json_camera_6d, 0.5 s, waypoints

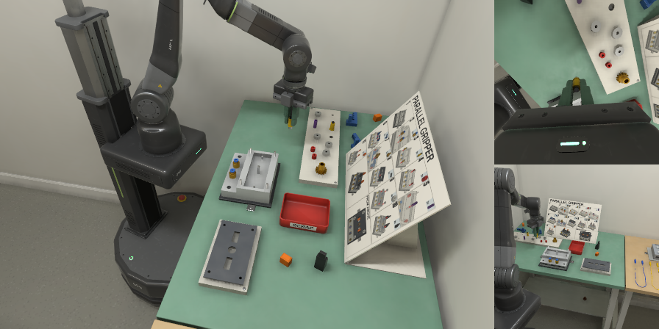R 137 -139 1095, 1 73 68, 82 39 -43, 13. Base. Camera 774, -1 -73 -68
{"arm": {"position": [0.137, -0.139, 1.095], "rotation": [0.578, -0.560, 0.593, 0.816, 0.386, -0.430], "gripper": 0.013}, "base": [0.000, 0.000, 0.000]}

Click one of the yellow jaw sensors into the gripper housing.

{"arm": {"position": [0.002, -0.118, 1.044], "rotation": [0.686, -0.498, 0.531, 0.728, 0.467, -0.502], "gripper": 0.000}, "base": [0.000, 0.000, 0.000]}
